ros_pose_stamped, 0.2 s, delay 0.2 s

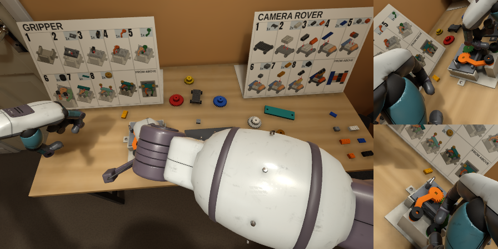R 657 -123 73, -5 0 -100, 93 36 -5, 9, tips 24 35 134, 27 73 136, 9 56 78. L 655 91 150, 1 0 -100, -85 52 -1, 18, tips 24 -31 133, 25 -85 135, 9 -54 93. Base. Camera 456 -234 601, 49 1 -87, 3 -100 0
right_pose: {position: {x: 0.6570, y: -0.1229, z: 0.0725}, orientation: {x: -0.565, y: -0.825, z: 0.016, w: 0.022}}
right_gripper: {position: 0.0088}
right_thumb: {thumb_x: 0.0245, thumb_y: 0.0351, thumb_z: 0.1338}
right_index: {index_x: 0.0268, index_y: 0.0730, index_z: 0.1360}
right_middle: {middle_x: 0.0088, middle_y: 0.0557, middle_z: 0.0785}
left_pose: {position: {x: 0.6547, y: 0.0911, z: 0.1498}, orientation: {x: -0.488, y: 0.873, z: -0.001, w: 0.004}}
left_gripper: {position: 0.0182}
left_thumb: {thumb_x: 0.0240, thumb_y: -0.0308, thumb_z: 0.1330}
left_index: {index_x: 0.0254, index_y: -0.0846, index_z: 0.1350}
left_middle: {middle_x: 0.0087, middle_y: -0.0543, middle_z: 0.0930}
base: {forward: 0.0000, left: 0.0000, turn_left: 0.000}

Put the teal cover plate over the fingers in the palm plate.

right_pose: {position: {x: 0.6578, y: -0.1249, z: 0.0955}, orientation: {x: -0.565, y: -0.825, z: 0.016, w: 0.022}}
right_gripper: {position: 0.0283}
right_thumb: {thumb_x: 0.0240, thumb_y: 0.0227, thumb_z: 0.1356}
right_index: {index_x: 0.0249, index_y: 0.0908, index_z: 0.1349}
right_middle: {middle_x: 0.0088, middle_y: 0.0551, middle_z: 0.0883}
left_pose: {position: {x: 0.6546, y: 0.0912, z: 0.1499}, orientation: {x: -0.488, y: 0.873, z: -0.002, w: 0.004}}
left_gripper: {position: 0.0163}
left_thumb: {thumb_x: 0.0241, thumb_y: -0.0322, thumb_z: 0.1331}
left_index: {index_x: 0.0256, index_y: -0.0835, index_z: 0.1352}
left_middle: {middle_x: 0.0077, middle_y: -0.0543, middle_z: 0.0929}
base: {forward: 0.0000, left: -0.0001, turn_left: 0.000}
